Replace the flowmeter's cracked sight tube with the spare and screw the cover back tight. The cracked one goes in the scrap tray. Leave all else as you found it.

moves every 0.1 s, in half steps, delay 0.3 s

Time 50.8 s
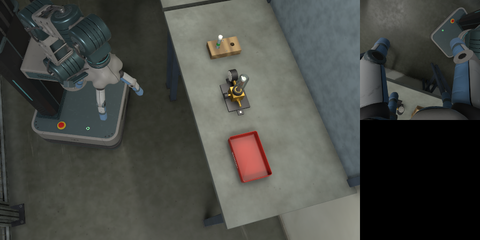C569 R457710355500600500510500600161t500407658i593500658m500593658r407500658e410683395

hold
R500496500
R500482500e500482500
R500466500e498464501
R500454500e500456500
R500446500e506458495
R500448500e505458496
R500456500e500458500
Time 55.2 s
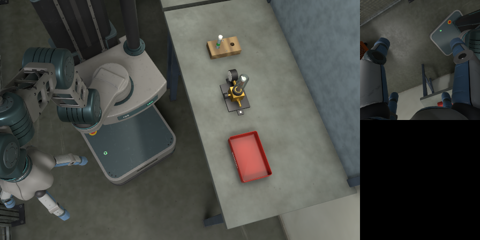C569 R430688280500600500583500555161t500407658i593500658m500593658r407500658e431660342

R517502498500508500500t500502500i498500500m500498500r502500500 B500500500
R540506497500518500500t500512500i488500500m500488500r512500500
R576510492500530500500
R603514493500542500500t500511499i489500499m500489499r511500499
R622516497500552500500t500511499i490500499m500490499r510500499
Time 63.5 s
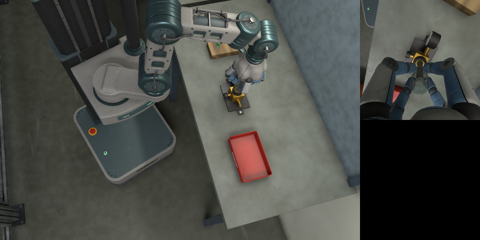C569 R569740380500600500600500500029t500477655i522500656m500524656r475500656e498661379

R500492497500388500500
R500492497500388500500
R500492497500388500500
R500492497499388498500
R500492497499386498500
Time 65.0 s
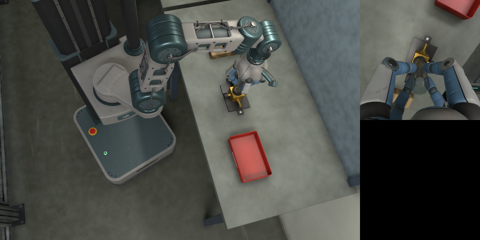C569 R569740380499600500400499508029t500477655i522500656m500524656r475500656e500662366

hold
hold
R500500500500500500500
hold
hold
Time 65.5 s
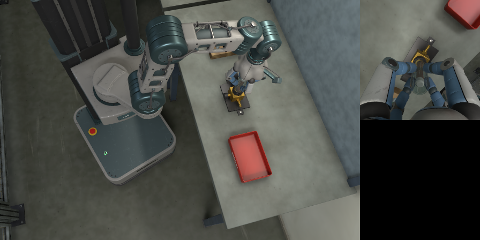C569 R569740380499600500400499496029t500477655i522500656m500524656r475500656e500662365

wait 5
Rt500517492i467500479m499467479r534500479
Rt500508497i483500492m500483492r518500492
Rt500499500i501500500m500501500r499500500
Rt500498500i502500500m500502500r498500500
Rt500496500i504500500m500504500r496500500
Rt500493500i508500500m500506500r494500500
Rt500493501i509500501m500507501r493500500
hold
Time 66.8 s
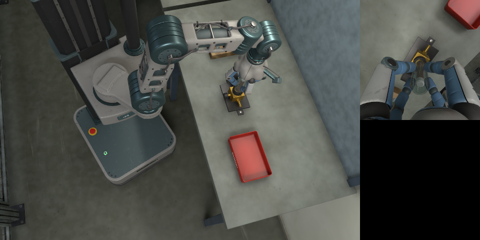C569 R569740380499600500400499496034t500474656i525500656m500527656r473500657e500662365

Rt500497501r498500501
R500498500500516500500r499500501
R500494500499540498500t500499501
R500494500499568498500
R500496500500594500500
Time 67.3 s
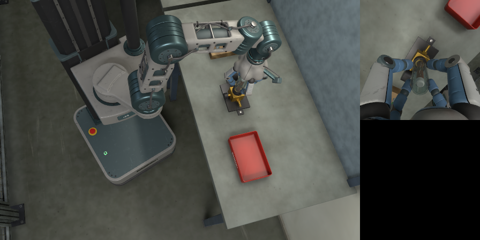C569 R569740380499600500400499497048t500467657i534500657m500534657r466500657e500662365

R500498500500608500500
R500500500500612500500
R498500501500614500500
R498500501500614500500
R500500500500614500500
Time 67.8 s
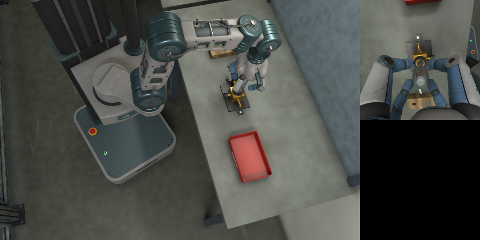C569 R569739380500600500427500568049t500466658i534500657m500534657r465500658e499662367

R500500500500614500500
R500500500500614500500
R500500500500614500500
R500500500500614500500
R500500500500614500500
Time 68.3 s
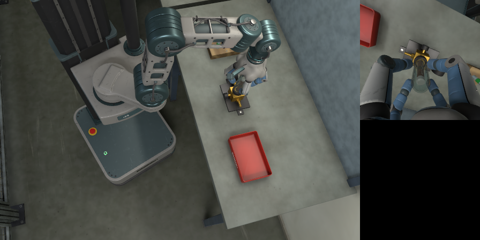C569 R569739380500600500525500597049t500466658i534500657m500534657r465500658e499661370

R500500500500614500500e498498525
R500500500500614500500
R498500501500614500500
R499500498500614500500
R499500498500614500500
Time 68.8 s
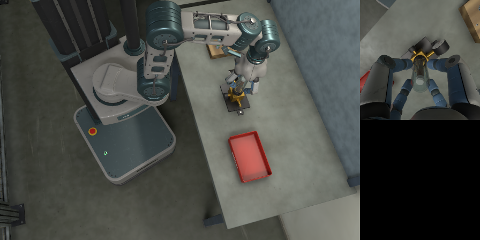C569 R569739380500600500597500525049t500466658i534500657m500534657r465500658e498661375

R500500500500614500500
R500500500500614500500
R500500500500614500500
R500500500500612500500
R500500500500612500500
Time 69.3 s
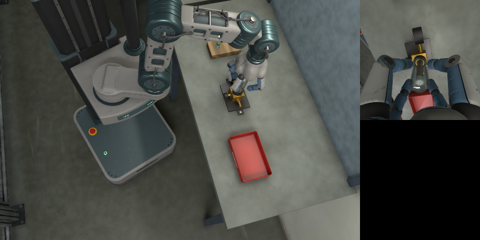C569 R569739380500600500568500427049t500466658i534500657m500534657r465500658e498660381

R498500501499614498500
R498500501499614498500
R500500500500614500500
R499500498500614500500
R499500498500614500500
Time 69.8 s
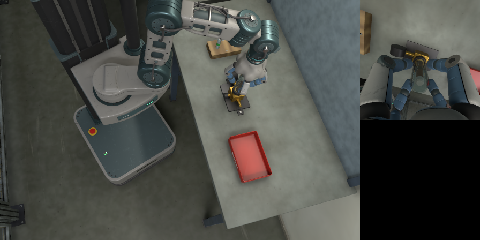C569 R569739380500600500469500405049t500466658i534500657m500534657r465500658e498661387

R498498501500614500500t500501500m500500501r502500500
R500500500500598500500t500503499i497500499m500497499r504500498
R500500500500574500500t500506498i492500498m500492497r509500497e504502520
R500500500500546500500t500511500i490500501m500489500r511500500
R498500501498520501500t500510501i491500501m500490501r509500501
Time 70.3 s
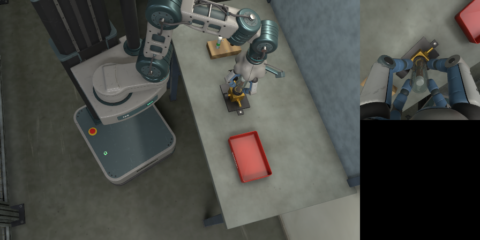C569 R569739380500600500402500480049t500466658i534500657m500534658r466500658e499661392

Rt500503501i497500501m500497501r502500501
Rt500507495i488500493m500488493r512500493
Rt500516489i475500484m500475484r526500484
Rt500518489i473500483m500473483r528500483
Rt500513493i479500489m500480489r522500488
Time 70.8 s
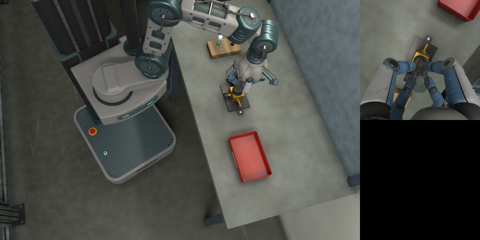C569 R569739380500600500400500509033t500474658i526500658m500526658r474500658e499661395

hold
hold
R500496500499472498500
R500496500500442500500
R500496500502414499500t500514493i478500488m500478488r523500487
R500496500502396499500t500516492i474500485m500475485r526500485
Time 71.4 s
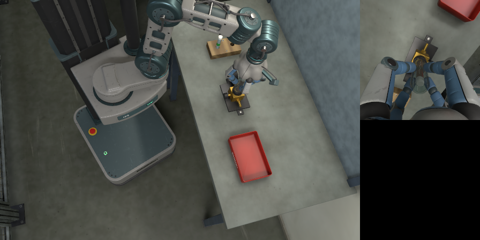C569 R569740380499600500400499506030t500475655i524500656m500524656r476500656e500661395

R500494500500388500500t500519491i471500483m500471483r530500482
R500494500500388500500t500520489i469500481m500470481r531500480
R500494500502388499500
R500494500502386499500t500519490
R500494500500386500500
